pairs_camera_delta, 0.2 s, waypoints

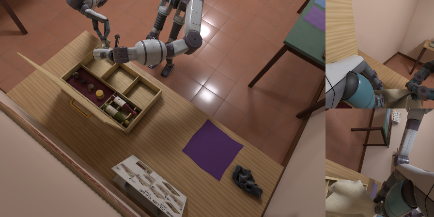R -374 -448 1333, 14 97 22, 97 -17 16, 0, tips 19 49 153, 30 66 156, 6 59 153. L -381 -357 1342, -17 -31 93, 97 -20 12, 0, tips 21 -50 151, 30 -69 153, 6 -69 153. Base. Camera 2197, 8 -40 -91

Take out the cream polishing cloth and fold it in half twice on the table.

R: position x=+2 y=-10 z=-23 rotation rx=+0.3 ry=-0.1 rz=+0.1 thumb thumb_x=+3 thumb_y=+14 thumb_z=-4 index index_x=-1 index_y=-11 index_z=-3 middle middle_x=+0 middle_y=-1 middle_z=+0 | L: position x=+5 y=-13 z=-48 rotation rx=-14.3 ry=+3.4 rz=-2.8 grip=+1 thumb thumb_x=+2 thumb_y=-6 thumb_z=-2 index index_x=+0 index_y=+5 index_z=-2 middle middle_x=+0 middle_y=+1 middle_z=+0
